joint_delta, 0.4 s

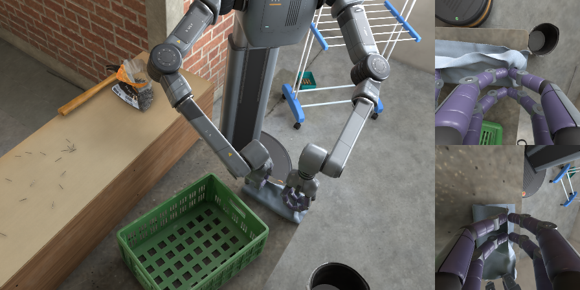R joints 70 48 -101 81 -75 69 71, 532 -142 66, -28 28 -92, -65 65 40, 0, tips 22 -9 174, 22 10 174, -22 10 175, -22 -8 174. L joints 64 11 -79 53 -114 78 88, 670 -45 65, 2 -1 -100, 71 71 0, 0, tips 22 10 175, 22 -9 175, -22 -7 174, -22 7 174. Torso joints 762. Camera 1405 -593 1354, -62 19 -76, 22 97 7

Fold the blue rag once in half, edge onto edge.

R491498503494515502490500t500510496i500485493m500484493r500515494 L500499499496504510496500t500489495i500515493m500514494r500487494
